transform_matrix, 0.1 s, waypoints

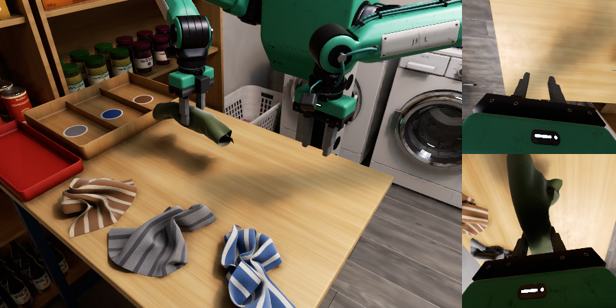R 622 -11 121, 8 0 -100, -100 -3 -8, 42. L 562 309 141, -1 0 -100, -4 -100 1, 40. Base. Camera 1136 571 551, -61 -54 -58, -66 75 -1
right matrix: 0.034 -0.996 0.080 0.622 -0.999 -0.034 0.005 -0.011 -0.002 -0.081 -0.997 0.121; gripper: 0.042
left matrix: 0.999 -0.039 -0.011 0.562 -0.039 -0.999 -0.005 0.309 -0.011 0.005 -1.000 0.141; gripper: 0.040
base: 0.000 0.000 0.000

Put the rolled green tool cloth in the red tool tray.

right matrix: 0.034 -0.996 0.079 0.624 -0.999 -0.034 0.004 -0.010 -0.001 -0.080 -0.997 0.121; gripper: 0.038
left matrix: 0.999 -0.037 -0.006 0.562 -0.037 -0.999 -0.003 0.309 -0.005 0.003 -1.000 0.141
base: 0.002 0.001 0.000
